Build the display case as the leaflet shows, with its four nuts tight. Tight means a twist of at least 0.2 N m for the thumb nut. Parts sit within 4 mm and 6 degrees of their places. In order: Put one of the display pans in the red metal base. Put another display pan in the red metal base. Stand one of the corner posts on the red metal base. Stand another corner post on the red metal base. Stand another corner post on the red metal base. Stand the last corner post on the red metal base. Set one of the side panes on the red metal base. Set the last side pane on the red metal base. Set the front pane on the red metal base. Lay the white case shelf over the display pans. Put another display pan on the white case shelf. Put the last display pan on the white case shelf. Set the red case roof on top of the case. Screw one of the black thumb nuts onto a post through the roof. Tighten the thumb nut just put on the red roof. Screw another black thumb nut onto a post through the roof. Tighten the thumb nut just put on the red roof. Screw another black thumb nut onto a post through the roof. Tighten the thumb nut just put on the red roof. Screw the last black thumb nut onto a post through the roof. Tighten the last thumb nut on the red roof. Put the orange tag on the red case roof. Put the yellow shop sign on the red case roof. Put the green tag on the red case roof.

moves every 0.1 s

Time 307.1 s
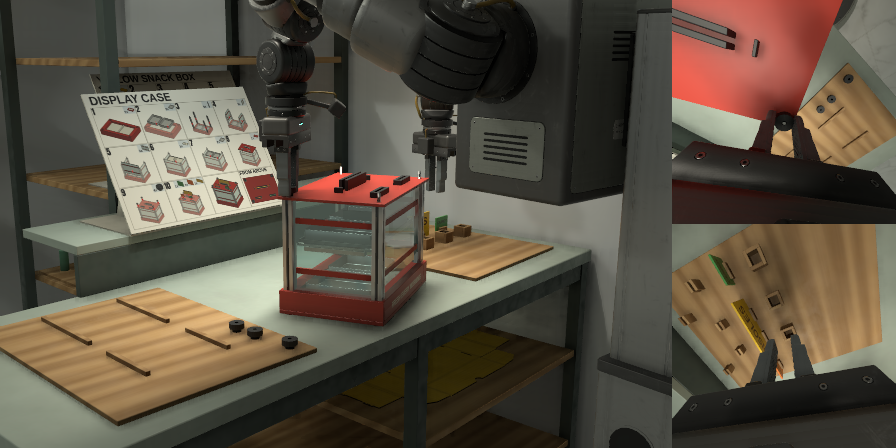C513 R556579690500600500562500422020e604488659 L479560578500600500464500407023e457458528

L500500500500519500505e503496501
L500500499500508500505
L500500499500502500505
hold
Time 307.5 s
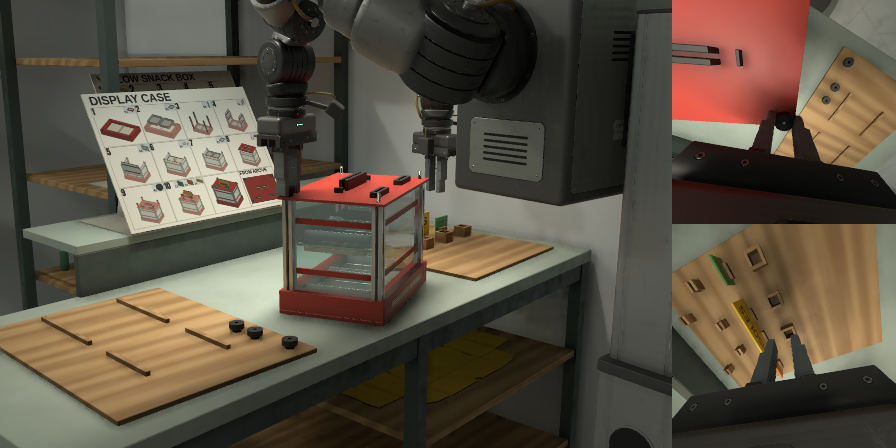C513 R556579690500600500562500422020e604488659 L479560578500600500449500414024e458457528

hold
hold
hold
L501500500500500500515
L501500500500500500511
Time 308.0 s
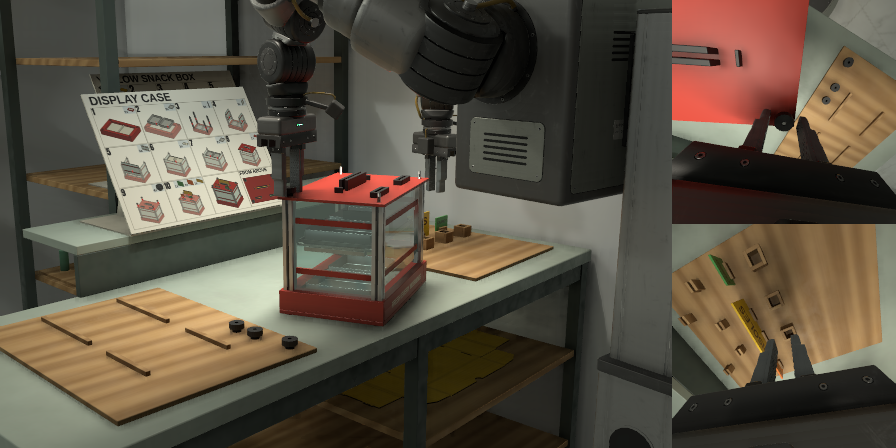C513 R556579690500600500562500422020e604488659 L479560578500600500449500414039e458457529

L500500500
hold
L500500500500496500500
L500500500500489500500
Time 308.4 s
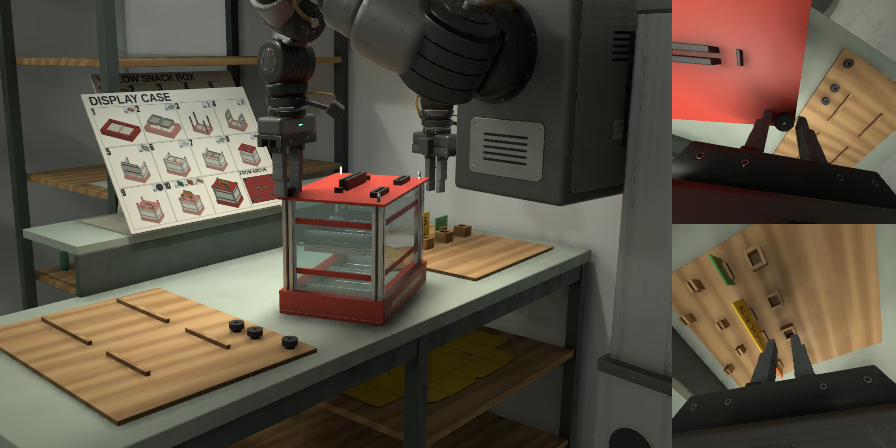C513 R556579690500600500562500422020e604488659 L479560578500600500452500412035e458457529

L500499500500481500500
L500499500500475500500
L500500500500466500500
L500500500500456500500
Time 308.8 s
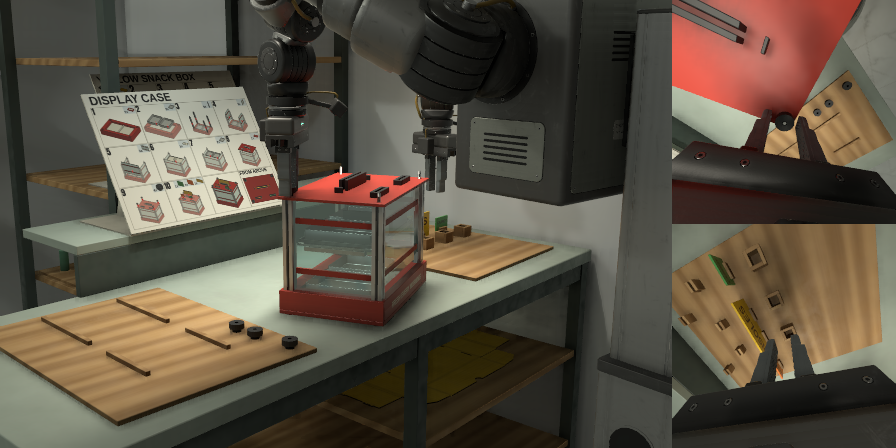C513 R556579690500600500562500422020e604488659 L479560578500600500489500401035e457459528

L500500500500447500500e497504499
L500500501500444500500e498504499
L500500501500442500500e497505499
L499500500500443500500e496506498
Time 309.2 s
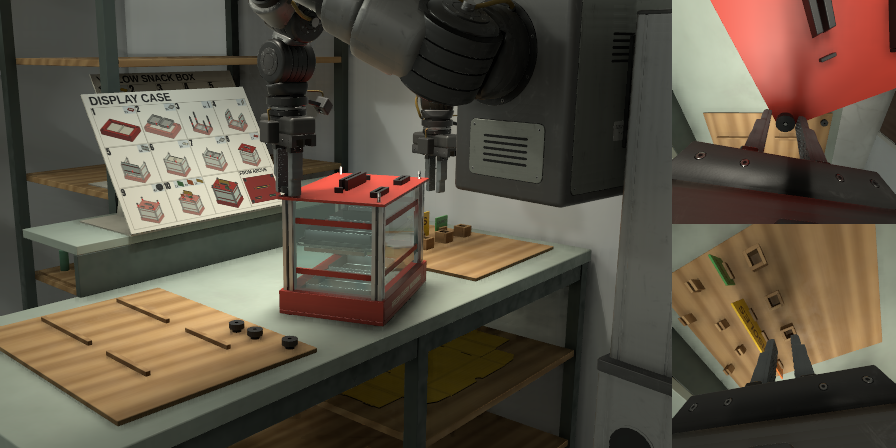C513 R556579690500600500562500422020e604488659 L479559578500600500561500421035e456461528

L499500500500443500500e496505498
L500500500500443500500e496505499
L500499500500448500500e496505499
L500499500500459500500e497504499
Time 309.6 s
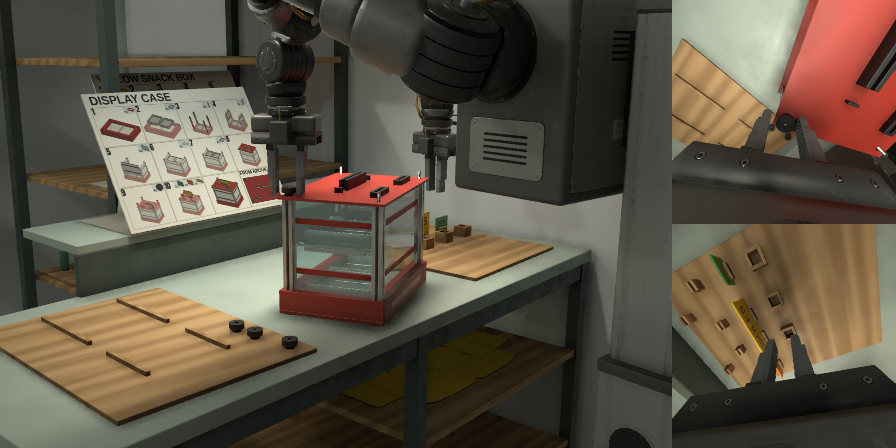C513 R555579690500600500562500422020e604488659 L478559578500600500597500475035e454463528

L500500500500474500500e498503499
L500500500500487500500
hold
hold
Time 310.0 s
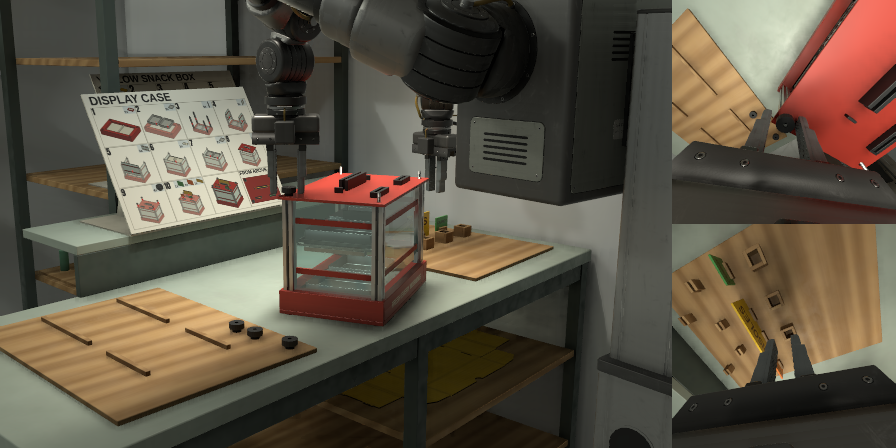C513 R556579690500600500562500422020e604488659 L478559578500600500600500499035e454464528

hold
L502500499500501500503
L503500498
hold
hold
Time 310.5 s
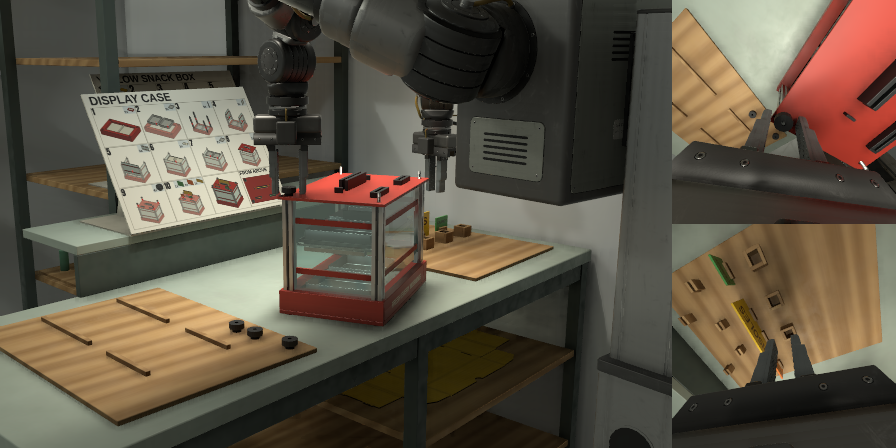C513 R556579690500600500562500422020e604488659 L479559577500600500600500498035e454464528

L500500500500500500503
L500500500500500500465
hold
hold
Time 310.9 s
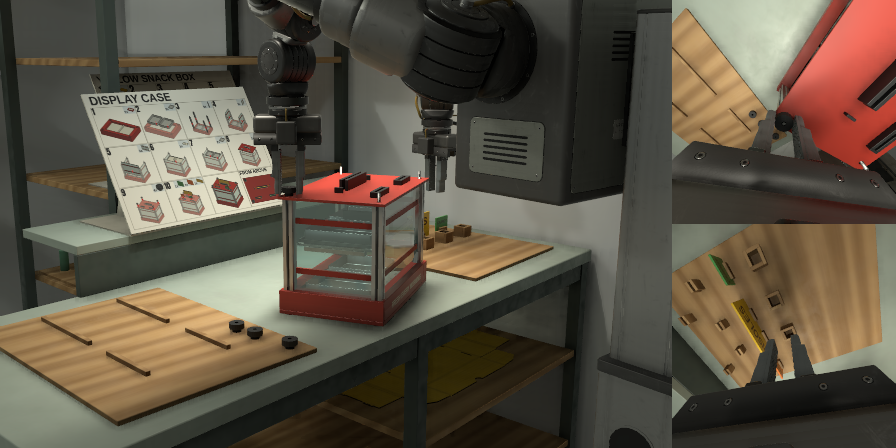C513 R555579690500600500562500422020e604488659 L479559577500600500600500498024e454464528

hold
hold
hold
L500500499500506500500
L500500499500512500500
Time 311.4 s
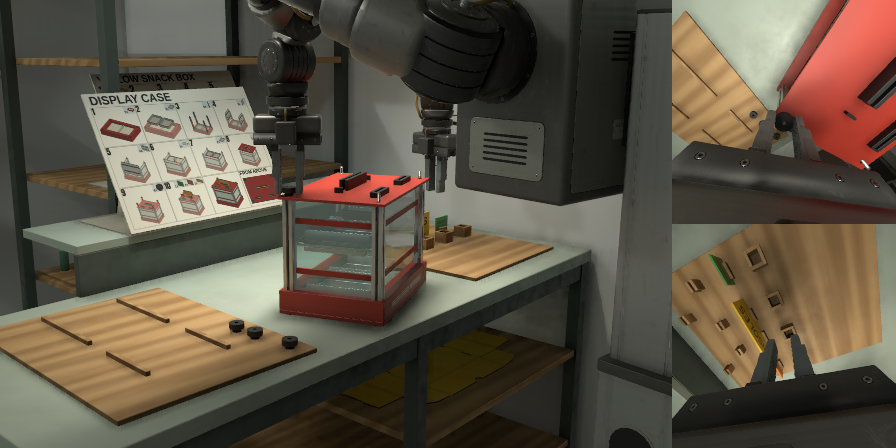C513 R556579690500600500562500422020e604488659 L479559577500600500600500494024e454464528

L500500500500516500500
L500500500500517500500
L500500500500517500500
L501500500500517500500
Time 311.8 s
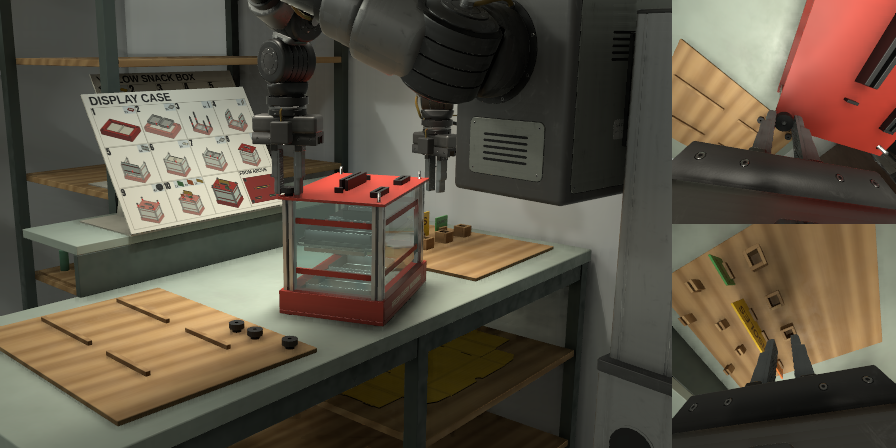C513 R556579690500600500562500422020e604488659 L479559577500600500596500471023e454463528

L501500500500517500500
L501501500500515500500
L501501500500511500500
hold
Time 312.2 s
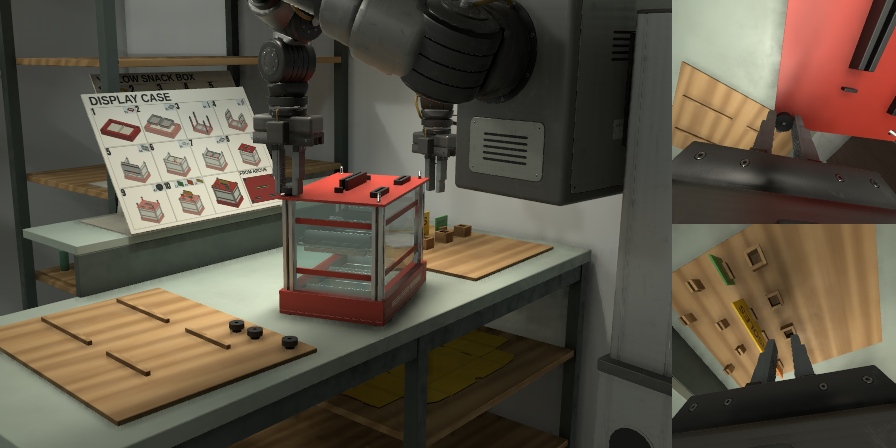C513 R555579690500600500562500422020e604488659 L479559577500600500590500456023e454463528

hold
hold
L501501500500505500500
L501501500500510500500
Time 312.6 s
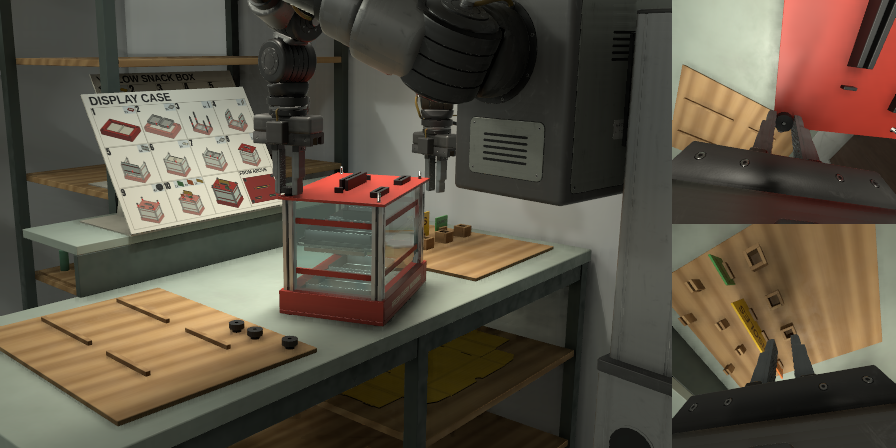C513 R555579690500600500562500422020e604488659 L479559577500600500588500452023e455463528

L501501500500513500500e502497500
L500501500500513500500e501496499
L500501500500509500500
hold
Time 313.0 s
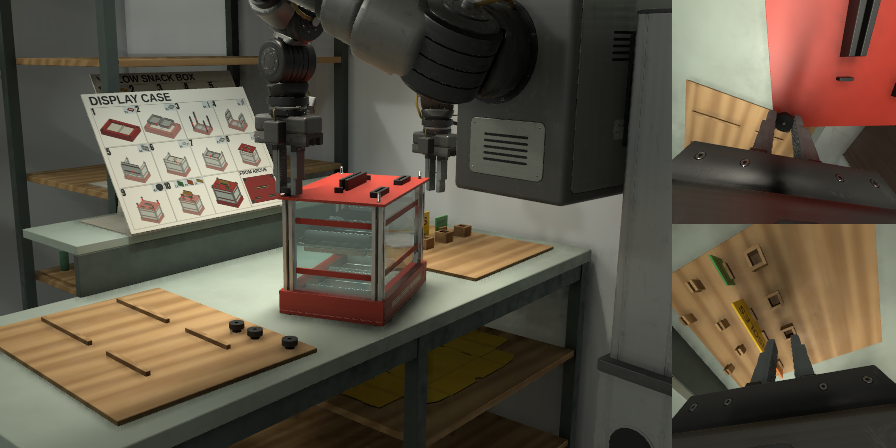C513 R556579690500600500562500422020e604488659 L479559577500600500581500441023e455462528

hold
hold
L500501500500507500500
L500501500500513500500
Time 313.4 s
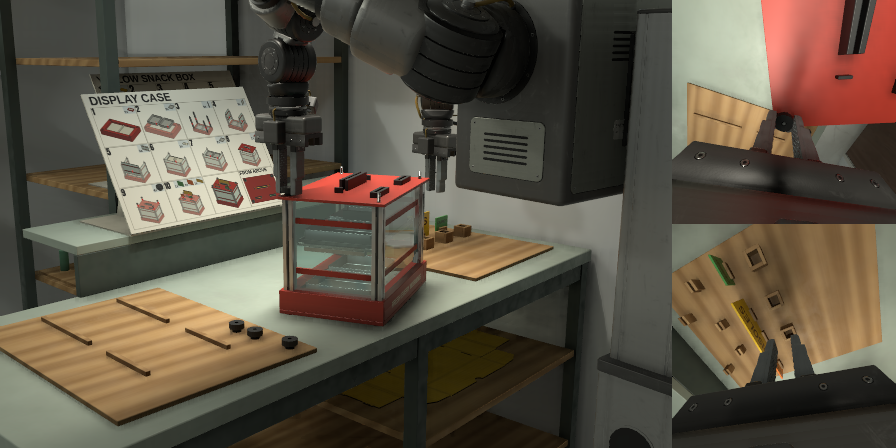C513 R556579690500600500562500422020e604488659 L479559577500600500579500439023e455462528

L500500500500516500500
L500500500500515500500
L500500500500511500500
hold
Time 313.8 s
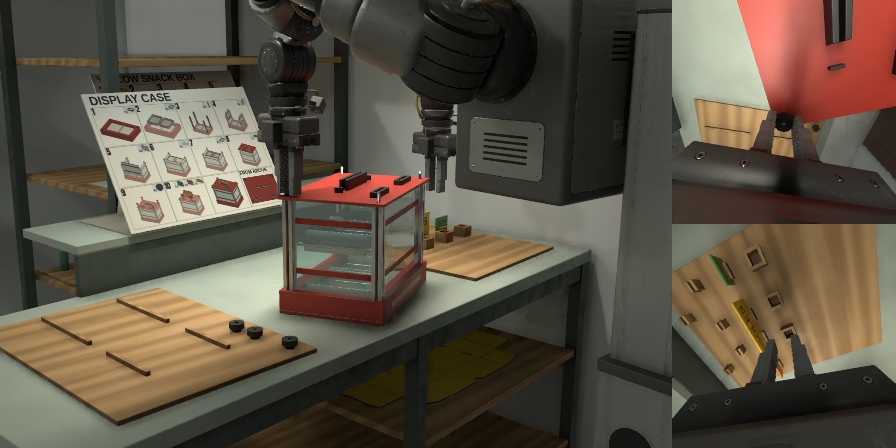C513 R556579690500600500562500422020e604488659 L479559578500600500567500426023e455461528

hold
hold
L500500499500501500514
hold
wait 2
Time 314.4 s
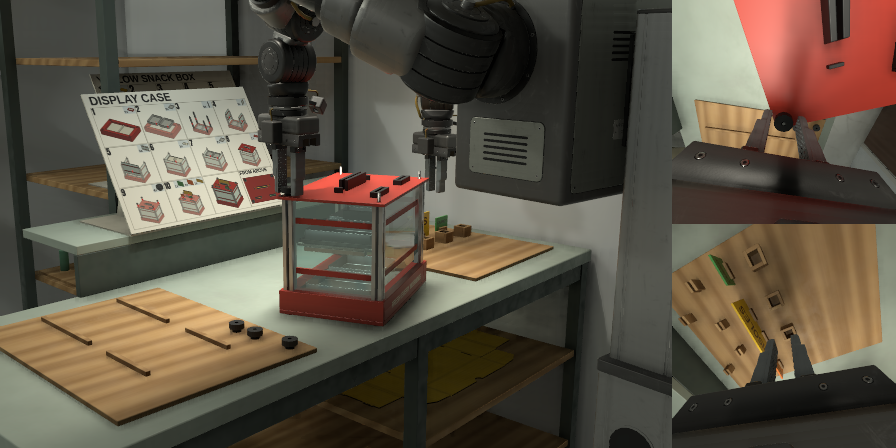C513 R556579690500600500562500422020e604488659 L479559577500600500566500425034e455461528

hold
hold
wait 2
L500494500
L500489499
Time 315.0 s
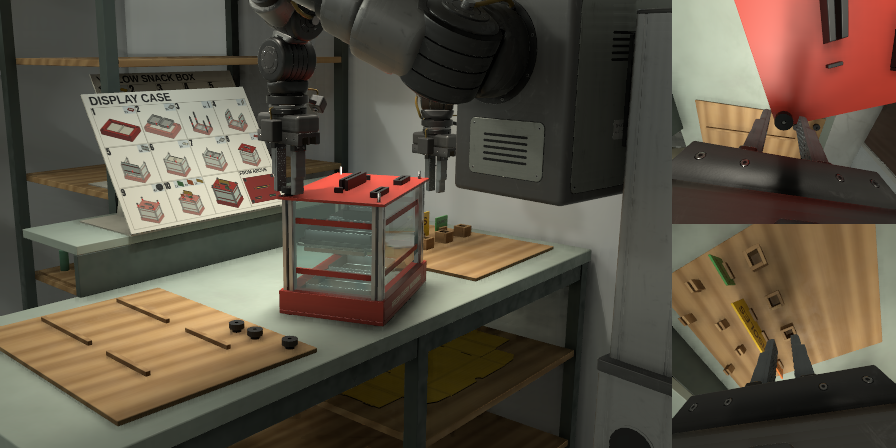C513 R555579690500600500562500422020e604488659 L479558577500600500566500425037e455461528

L500484499
L499483499
L498485497500498500500
L496490493500495500500
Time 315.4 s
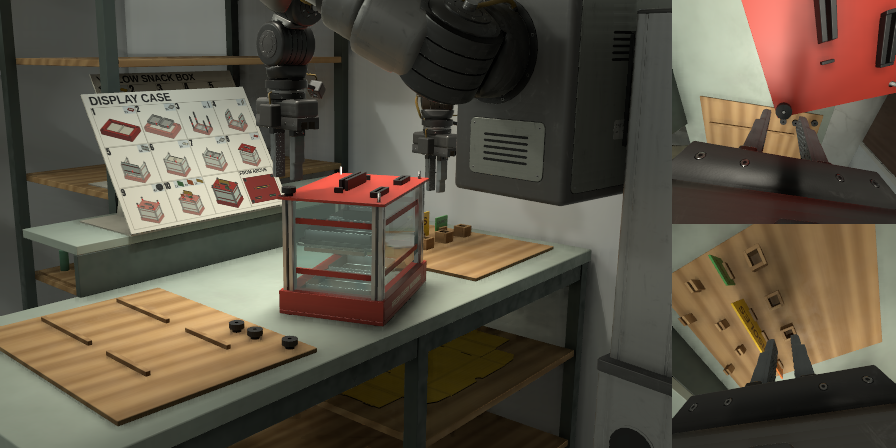C513 R556579690500600500562500422020e604488659 L478552576500600500567500426037e456457525

L493495489500493500500
L489499486500491500500
L486500481500488500500e492500479
L484500477500485500505e491500474
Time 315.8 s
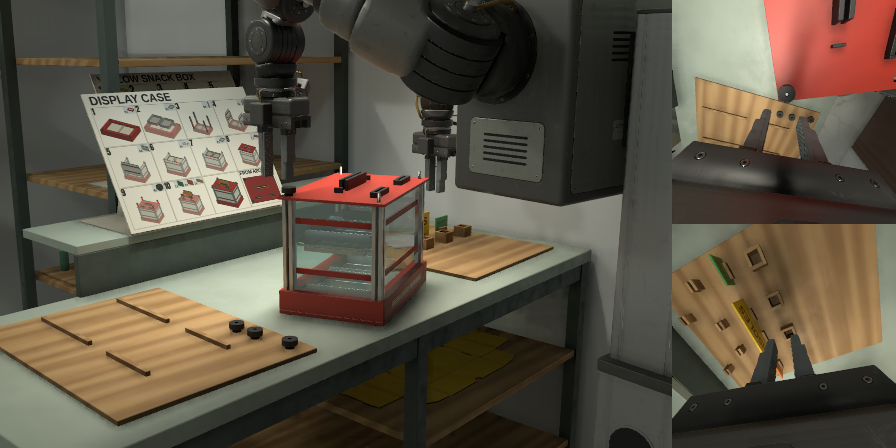C513 R556579690500600500562500422020e604488659 L474552570500600500577500436037e453457519

L481499474500483500500e489501471
L479500474500482500500e489503470
L479501474500481500497
L480503474500481500500
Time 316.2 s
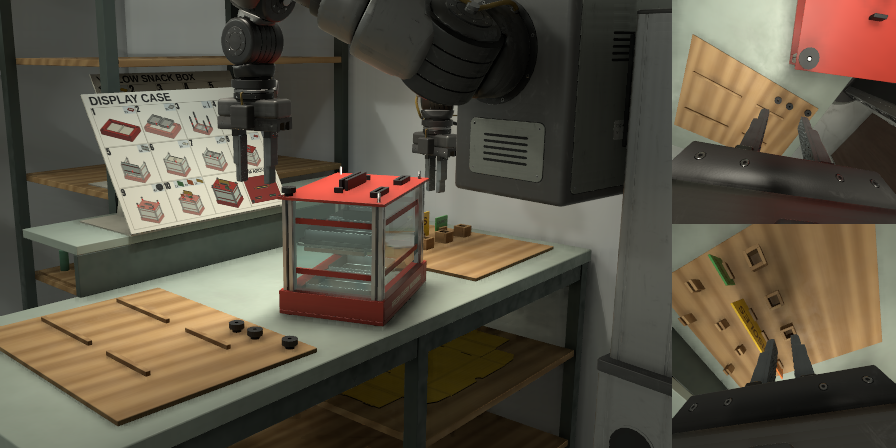C513 R556579690500600500562500422020e604488659 L466552560500600500591500457041e449458507

L482506476500481500500
L485511478500481500500
L488515482499481500500
L490518486499481500500
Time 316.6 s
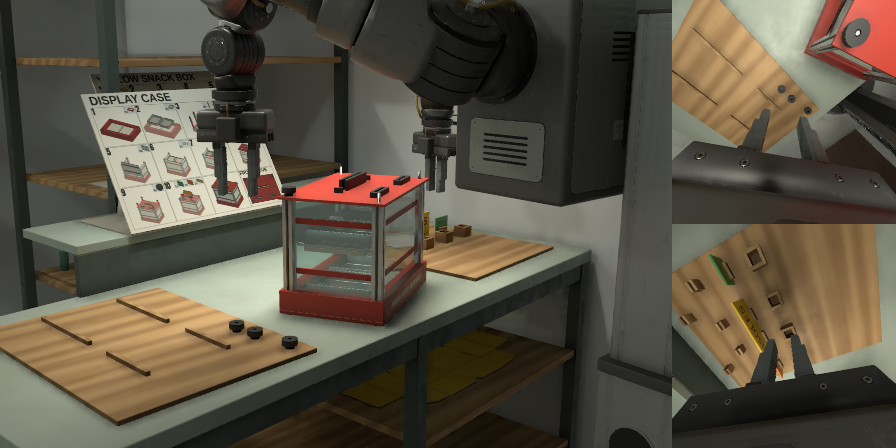C513 R556579690500600500562500422020e604488659 L460555553500600500598500479039e446463498

L493522492500481500500
L497526495500482500504
L499531497500481500500e491527503
L500535498500481500500
